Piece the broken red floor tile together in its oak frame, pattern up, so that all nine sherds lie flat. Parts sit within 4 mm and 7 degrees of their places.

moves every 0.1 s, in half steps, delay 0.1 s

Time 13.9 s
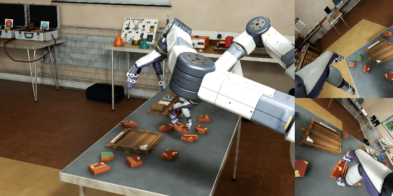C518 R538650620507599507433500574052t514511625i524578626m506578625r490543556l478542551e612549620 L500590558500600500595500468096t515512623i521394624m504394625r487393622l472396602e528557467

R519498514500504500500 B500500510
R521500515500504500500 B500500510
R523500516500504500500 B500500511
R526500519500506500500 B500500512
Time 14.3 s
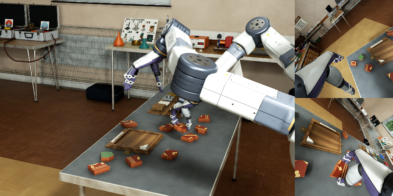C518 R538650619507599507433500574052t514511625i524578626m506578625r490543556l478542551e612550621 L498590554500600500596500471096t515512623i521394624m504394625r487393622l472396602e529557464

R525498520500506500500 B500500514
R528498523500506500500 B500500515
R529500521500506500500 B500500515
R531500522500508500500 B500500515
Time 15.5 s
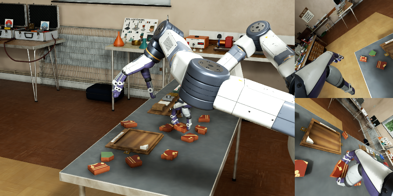C518 R538650620507599507433500574052t515511625i524578626m506578625r490543556l478542551e615555625 L490590533500600500599500485096t515512623i521394624m504394625r487393622l472396602e534557448

R541500529500508500500 B500500521
R542498530500508500500e553518511 B500500521
R542498530500510500500 B500500522
R542498530501510498500 B500500522
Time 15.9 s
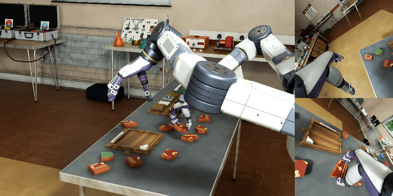C518 R538650620507599507433500574052t516511625i524578626m506578625r490543556l478542551e618559627 L487590523500600500600500491096t515512623i521394624m504394625r487393622l472396602e536557441

R541500529501508498500e544504504 B500500521
R541500529500508500500 B500500521
R542500530500510500500 B500500522
R544500532500510500500t500523496 B500500522
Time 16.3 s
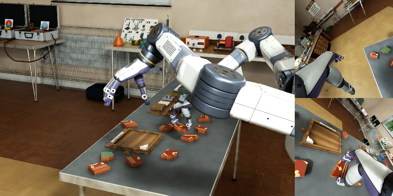C518 R538650619507599507432500574052t516511625i524578626m506578625r490543556l478542551e616557625 L485590513500600500600500498096t515512623i521394624m504394625r487393622l472396602e539557435

R544500532500508500500 B500500522
R543498533500508500500 B500500521
R541498532500510500500 B500500521
R542498530500510500500 B500500521
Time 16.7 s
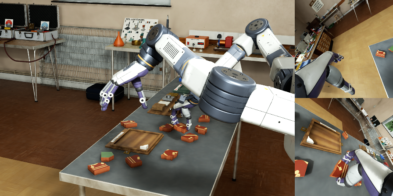C518 R538650620507599507432500574052t515511624i524578626m506578625r490543556l478542551e611548621 L484590503500600500600500504096t515512623i521394624m504394625r487393622l472396602e543557428

R541500529501510498500 B500500521
R541500529501508498500 B500500520
R538498530500508500500 B500500520
R538498530500508500500 B500500519
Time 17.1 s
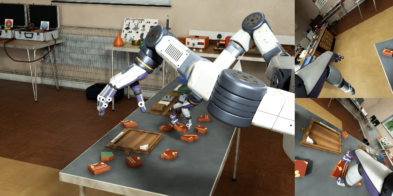C518 R538650619508599507433500574052t515511624i524578626m506578625r490543556l478542551e607543617 L483590494500600500600500510096t515512623i521394624m504394625r487393622l472396602e547557423

R537500527500508500500 B500500519
R536500526500508500500 B500500518
R534500525500508500500 B500500517
R531498525500508500500 B500500517
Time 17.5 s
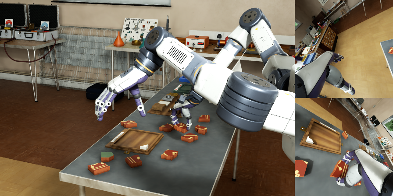C518 R538650619507599507433500574052t515511624i524578626m506578625r490543556l478542551e604539614 L483590485500600500599500515096t515512623i521394624m504394625r487393622l472396602e550557418

R531498522500506500500 B500500516
R531498522500506500500 B500500516
R529498521500506500500 B500500515
R526500521500506500500 B500500514
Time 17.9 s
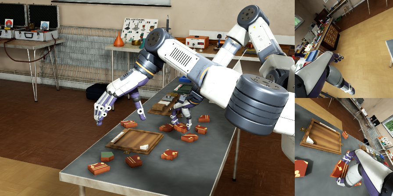C518 R538650619507599507433500574052t515511624i524578626m506578625r490543556l478542551e601537611 L484590478500600500598500520096t515512623i521394624m504394625r487393622l472396602e554557414

R523500519500506500500 B500500512
R523500519 B500500511
R521498515500504500500e505488494 B500500511
R519498514500504500500 B500500510
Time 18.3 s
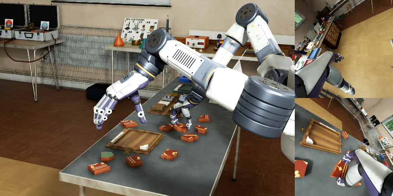C518 R538650620507599507432500574052t515511624i524578626m506578625r490543556l478542551e599535609 L484590472500600500597500524096t515512623i521394624m504394625r487393622l472396602e556557411

R518500513500504500500 B500500509
R516500512500504500500 B500500508
R513500509 B500500507
R511498508500502500500 B500500506
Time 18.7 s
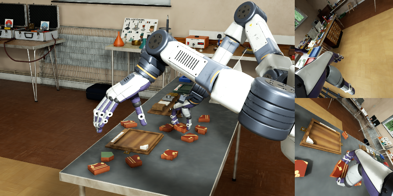C518 R538650620507599507433500574052t515511624i524578626m506578625r490543556l478542551e597534607 L484590468500600500596500526096t515512623i521394624m504394625r487393622l472396602e558557409

R510500507500502500500 B500500505
R508500506 B500500503
B500500502
R502498501
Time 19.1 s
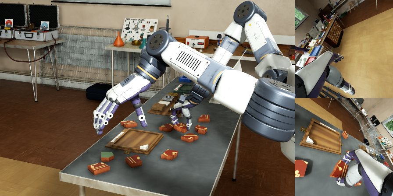C518 R538650620507599507433500574052t515511624i524578626m506578625r490543556l478542551e597533607 L485590466500600500596500527096t515512623i521394624m504394625r487393622l472396602e559557408

hold
hold
R500500500
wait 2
R496498499500496500500
R488496499500490500500
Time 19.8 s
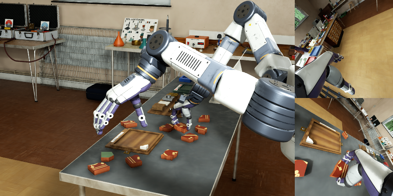C518 R538650620507599507432500574052t515511624i524578626m506578625r490543556l478542551e597533607 L485590466500600500596500528096t515512623i521394624m504394625r487393622l472396602e559557408

R480492498500480500500
R472488497500474500500
R467486498500468500500
R462484498500464500500
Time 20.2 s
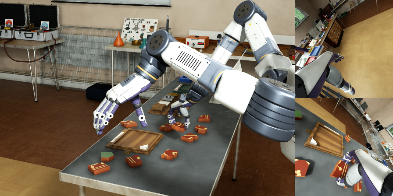C518 R534648619506599508422500563052t515511624i524578626m506578625r490543556l478542551e597532606 L485590466500600500596500528096t515512623i521394624m504394625r487393622l472396602e559557408

R461484499500462500500
R461484499500462500500
R458484500499462502500
R460486498499462502500
